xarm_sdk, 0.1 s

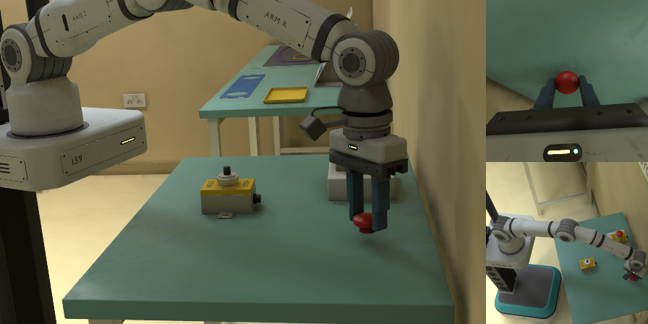R 788 -107 39, 0 0 -100, -87 49 0, 38. Camera 1097 -953 382, -50 82 -27, 86 50 -7
arm.set_servo_cartesian([787.8, -107.4, 39.1, 179.9, 0.0, -119.1])
arm.set_gripper_position(294)

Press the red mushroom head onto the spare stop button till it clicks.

arm.set_servo_cartesian([757.6, -101.3, 73.7, 179.9, 0.0, -119.2])
arm.set_gripper_position(217)
